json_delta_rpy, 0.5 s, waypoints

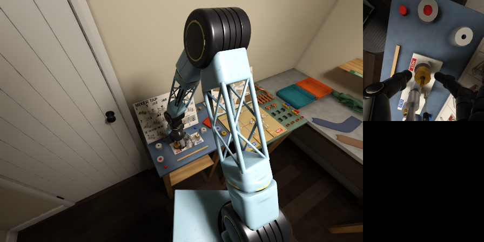R 517 244 67, -1 -2 -100, 73 69 -2, 50, tips 0 -38 176, 30 124 157, 0 35 179, -30 125 157. Base. Camera 16 204 907, 64 1 -77, 1 -100 0

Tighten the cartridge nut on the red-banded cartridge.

{"arm": {"position": {"x": -1.5, "y": 1.3, "z": -0.3}, "rotation": {"roll": -6.2, "pitch": 6.7, "yaw": 62.6}, "grip": 0.32, "thumb": {"thumb_x": 0.0, "thumb_y": 1.0, "thumb_z": 0.0}, "index": {"index_x": 0.0, "index_y": -0.5, "index_z": 0.4}, "middle": {"middle_x": 0.0, "middle_y": -0.2, "middle_z": -0.8}, "ring": {"ring_x": 0.0, "ring_y": 0.7, "ring_z": -0.1}}}
